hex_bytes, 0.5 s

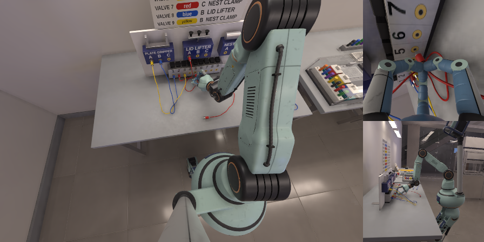R 97 619 547, -41 46 78, -20 80 -57, 0, tips 0 -8 132, 8 3 132, -7 3 133. Base. Head -9 68. Camera 661, 0 93 37, 100 0 0

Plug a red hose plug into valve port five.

81579B8A3800800800FFF800800800800800800800800800800800800800800
